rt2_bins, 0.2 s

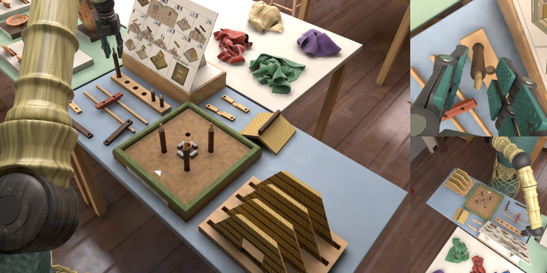R 921 57 109, 0 0 -100, 25 -97 0, 36. Base. Camera -172 -583 877, 68 16 -72, 24 -97 0

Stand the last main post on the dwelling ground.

0 127 128 119 128 128 128 174 128 128 128
